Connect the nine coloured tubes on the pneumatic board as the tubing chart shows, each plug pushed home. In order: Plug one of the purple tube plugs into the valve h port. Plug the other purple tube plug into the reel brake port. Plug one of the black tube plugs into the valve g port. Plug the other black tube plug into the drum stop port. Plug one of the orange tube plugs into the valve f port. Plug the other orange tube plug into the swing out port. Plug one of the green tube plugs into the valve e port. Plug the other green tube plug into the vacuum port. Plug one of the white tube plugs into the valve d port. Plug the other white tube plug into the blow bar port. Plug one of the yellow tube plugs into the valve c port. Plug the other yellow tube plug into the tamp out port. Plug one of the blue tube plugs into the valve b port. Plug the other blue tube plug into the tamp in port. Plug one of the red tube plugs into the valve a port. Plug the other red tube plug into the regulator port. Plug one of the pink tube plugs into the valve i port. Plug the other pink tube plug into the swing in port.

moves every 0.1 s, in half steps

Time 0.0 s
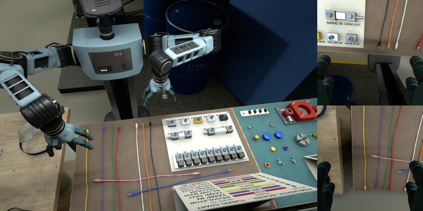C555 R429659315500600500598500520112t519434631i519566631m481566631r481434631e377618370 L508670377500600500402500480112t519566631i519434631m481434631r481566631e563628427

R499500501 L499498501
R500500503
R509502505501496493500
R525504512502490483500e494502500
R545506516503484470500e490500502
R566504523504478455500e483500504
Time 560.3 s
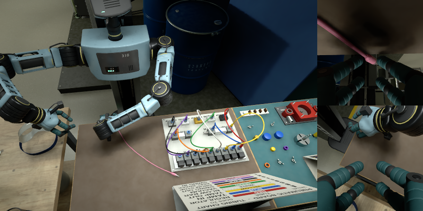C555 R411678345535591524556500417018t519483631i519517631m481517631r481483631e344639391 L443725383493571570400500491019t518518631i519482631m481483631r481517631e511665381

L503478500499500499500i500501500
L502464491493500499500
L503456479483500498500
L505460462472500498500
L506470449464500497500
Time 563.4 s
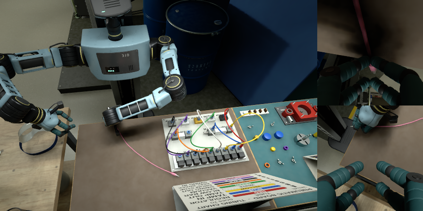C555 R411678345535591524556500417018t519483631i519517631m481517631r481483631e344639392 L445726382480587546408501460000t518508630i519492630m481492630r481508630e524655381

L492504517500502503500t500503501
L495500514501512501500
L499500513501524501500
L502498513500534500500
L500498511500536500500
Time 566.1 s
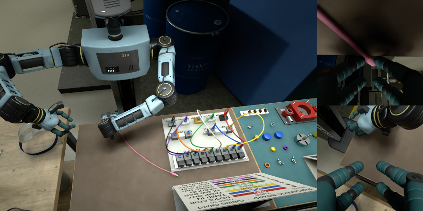C555 R411678345535591524556500417018t519483631i519517631m481517631r481483631e344639391 L443727386487570570402500481011t518513631i519486632m481487631r481513631e516666381

Lt500500499m500504500r500496500
Lt500501499m500504500r500496500
Lm500504500r500496500
Lm500504500r500496500
Lm500504500r500496500
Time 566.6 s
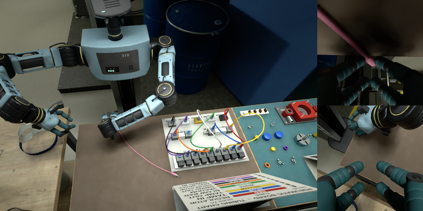C555 R411678345535591524556500417018t519483631i519517631m481517631r481483631e344639391 L443727386487570570402500481012t518514631i519486632m481492631r481508631e516666381

Lt500498499i500506497m500504498r500496498
Lt500491496i500516493m500513493r500488493
Lt500489495i500519491m500516491r500484491
Li500516493
Lr500486493
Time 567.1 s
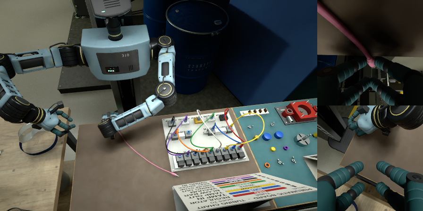C555 R411678345535591524556500417018t519483631i519517631m481517631r481483631e344639391 L443727386487570570402500481007t518512630i519489630m481495630r481505630e516666381

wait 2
Lt500492497i500513495m500512494r500488494
Lt500493498i500511496m500511495r500489495
Lt500491497i500514494m500513493r500487493
Li500515494m500514493r500486493
L500500503t501490496i500515493
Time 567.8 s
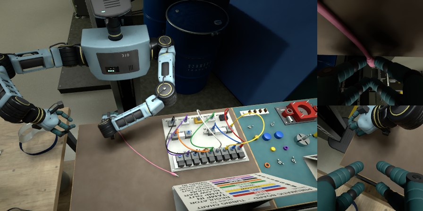C555 R411678345535591524556500417018t519483631i519517631m481517631r481483631e344639391 L443727386487570570402500481007t518512630i519489630m481494630r481506630e516666381

hold
hold
hold
R502500504499506501500 L501492501496504499500
R502502507497512506500 L501482501490506499500
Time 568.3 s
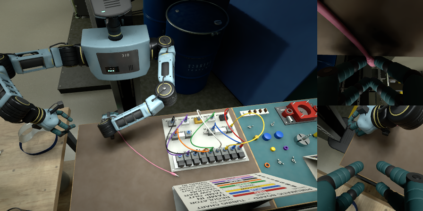C555 R411678346535591523555500417018t519483631i519517631m481517631r481483631e344639392 L443727386487571569402500481007t519512630i519489630m481494630r481506630e516666381

R503506511496522513500 L503464500483512498500
R505508515495532520500 L503444500477516498500
R507510520494540524500 L505422494473518497500
R508510521493546526500e496488513 L507402490470518497500e500416497
R508510521491548527500 L509386481470514497500e503412503
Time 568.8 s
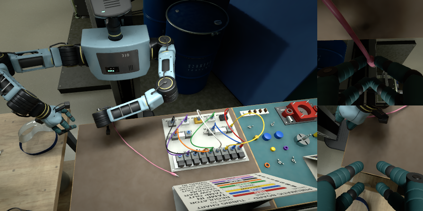C555 R411680348527595513536503407018t519483631i519517631m481517631r481483631e342638394 L443715385495581559400500491007t519512630i519489630m481494630r481506630e516655381

R508510521491548527500 L510374474472512498500t499489495i500517492m500516491r500484491e506410508
R511510521493546526500 L511368470473508500500t499486494i501521490m500520489r500481489e503414511
R511510521493542523500 L513364465473506500500t500484492i501524487m500523486r500477486
R509508517494534519500 L511362464474504498500t500482491i501527484m500526483r500475483
R506506514495526514500 L511362464474502498500t500480489i501530481m500528480r500472480
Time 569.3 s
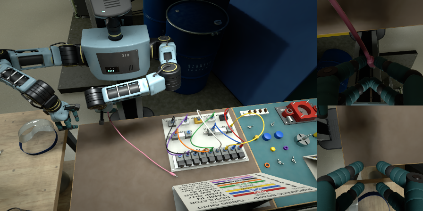C555 R412682351513599502505501400018t519483631i519517631m481517631r481483631e343634394 L445690378498591542400499497006t518511630i519489630m481495630r481505630e518637383

R503502508498516509500 L511362464476502500500t500478488i501533478m500531477r500469477
L511362464475504501500
L513362463473504500500
L513362463473504500500
L513364463474502498500e471432538
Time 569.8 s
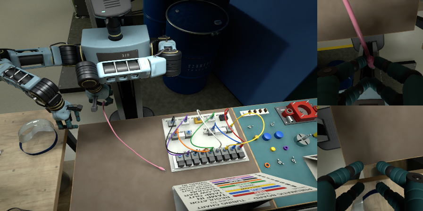C555 R413683352509600500498500400018t519483631i519517631m481517631r481483631e344634394 L448662369499597524400499499005t518511629i519489630m481495630r481505629e516624388

L511364464474502498500e462426547
L511364464474502498500e454428553
L513366465473504500500e447432557
L516384471475504501500e457448550
L522412479476506500500e478462539
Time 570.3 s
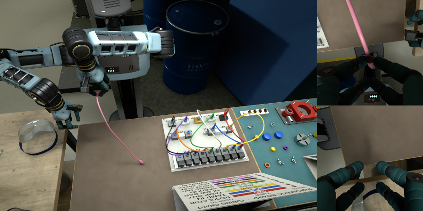C555 R412683352509600500498500400018t519483631i519517631m481517631r481483631e344634394 L450635361500600507400500501005t518511629i519489630m481495630r481505629e508610398

L529458494479506500500
L540504510483508501500
R503500503 L552546529487510502500t501484492i500526485m500524484r500476484
L567570545490512502500t501488495i500520490m500519489r500481490
L583572557493512502500t500485493i500524487m500522486r500478486
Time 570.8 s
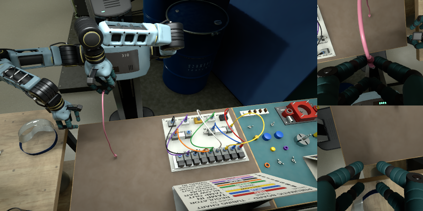C555 R413683352509600500498500400018t519483631i519517631m481517631r481483631e344634394 L457636363500600495400500507006t519511629i519489630m481495630r481505629e521606402

L598560565494512500500t500483492i500527485m500525484r500475484
L613540569494512500500t500480490i500530482m500528481r500472481e633518541
L623522570494514500500t500478488i500533478m500531477r500469477e633522557
L630512571494514500500i500532479e630530565
R504498501 L635506572494514500500e626540572
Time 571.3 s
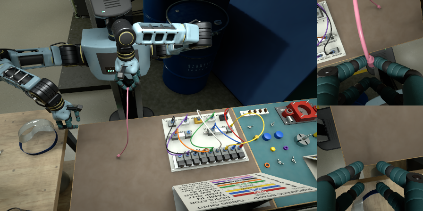C555 R413683352509600500498500400018t519483631i519517631m481517631r481483631e344634394 L479644376498599490401499516005t518511629i519490630m481495630r481505629e548610410

R516500504 L636504571494514500500e620550580
R533502503 L635502569494514500500e610560584
R560504506 L624502563497512500500e593562582
R587506506 L610502558497512500500e574560576
R607508508 L585502543499508499500
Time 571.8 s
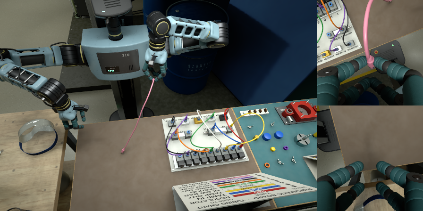C555 R420684352509600500498500400018t519483631i519517631m481517631r481483631e349630389 L504645389495599485403499525005t518511629i519490630m481495630r481505629e570622427

R618510510 L562502533499506499500
R622510509e597460442 L536500520
R624510510
R624510510 Lt501481490i500530482m500528481r500472481
R624512510 L500498503501500499500t501487494i500522489m500520488r500480488
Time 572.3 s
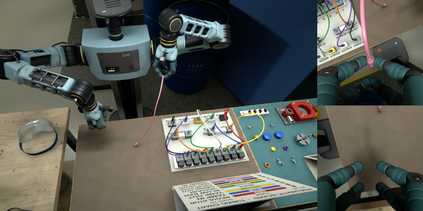C555 R444686354508600500498500400018t519483631i519517631m481517631r481483631e368622378 L513646393495599485404500528005t518511629i519490630m481495630r481505629e575627433

R621510510 Lt500491497i500515494m500514493r500486493
R614510509e603490470
R592508509 Li500515493
R567506507 Lt500490496
R538502505
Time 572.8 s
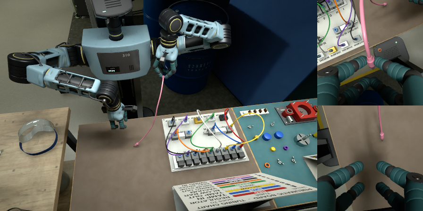C555 R466688355508600500498500400018t519483631i519517631m481517631r481483631e387621372 L513646393496599485404500528007t518512630i519489631m481495630r481505630e574627433

hold
hold
hold
hold
hold
hold
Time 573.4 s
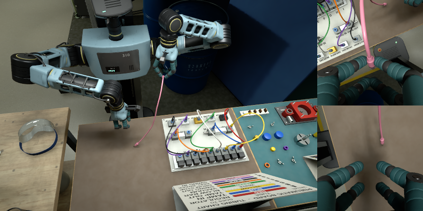C555 R468688355509600500498500400018t519483631i519517631m481517631r481483631e389621372 L513646393496599485404500528007t518512630i519489631m481495630r481505630e574627433

hold
R494500500 L493498502
hold
hold
hold
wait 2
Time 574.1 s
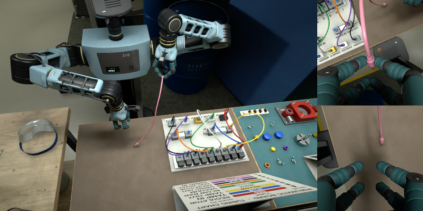C555 R468688355509600500498500400018t519483631i519517631m481517631r481483631e389621372 L512645393496599485404500528007t518512630i519489631m481495630r481505630e574626433

R505514491501490501500
R513532477504478504500
R526562454509458508500
R537588436512444511500
R540606436512442511500e591584466
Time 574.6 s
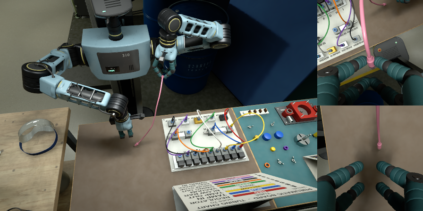C555 R472698348503600507521506402018t519483631i519517631m481517631r481483631e396628367 L512645393496599485404500528007t518512630i519489631m481495630r481505630e574626433

R536610446510448507500e585582475 L499500501
R524594468506464505500
R512568487
R503540497
R499518501499496499500
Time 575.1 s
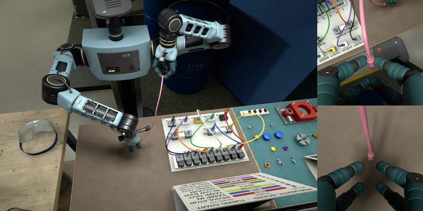C555 R476713342498599511539511409018t519483631i519517631m481517631r481483631e408640364 L512645393496599485404500528007t518512630i519489631m481495630r481505630e574626433

hold
hold
hold
R496512502500502497500
R494528503
R495546506503502497500
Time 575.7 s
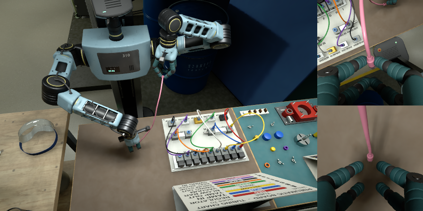C555 R476715342499599511540511409018t519483631i519517631m481517631r481483631e407641364 L512646393495599485404500528007t518512630i519489631m481495630r481505630e574626433

R496556507
R496552507
R497542506
hold
hold
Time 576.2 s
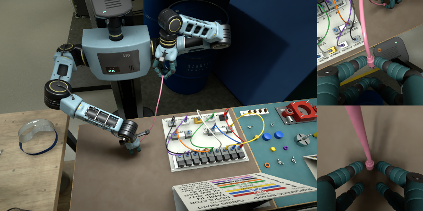C555 R476725343500599512539512409018t519483631i519517631m481517631r481483631e408646363 L512646393496599485404500528007t518512630i519489631m481495630r481505630e574626433

R497502503500500497500
Rt500505500i500495500m500496500r500504500
hold
R499498501500500500500t500506500i500495500m500496500r500504500
Rt500506500i500495500m500496500r500504500
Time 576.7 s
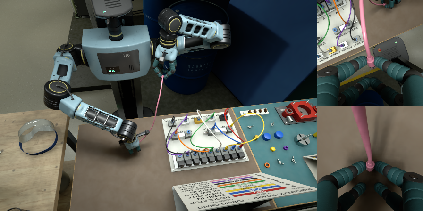C555 R476725343501599512539511409010t519487631i519513631m481513631r481486631e407647363 L512646393496599485404500528007t518512630i519489631m481495630r481505630e574626433

Rt500501500i500500499m500496501r500504501
Ri500500499m500496500r500504500
Rt500499499m500495500r500505500
Ri500499500m500495500r500506500
Rt500502500m500499500r500501500
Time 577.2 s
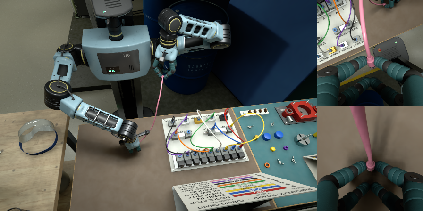C555 R476725343500599513539511409011t519487631i519514631m481507631r481493631e408647363 L512646393496599485404500528007t518512630i519489631m481495630r481505630e574626433

Rt500511495i500485494m500487493r500513493
Rt500520490i500472485m500475483r500525483
Rt500524486i500465477m500468476r500532476
Ri500465477
hold
Rt500522488
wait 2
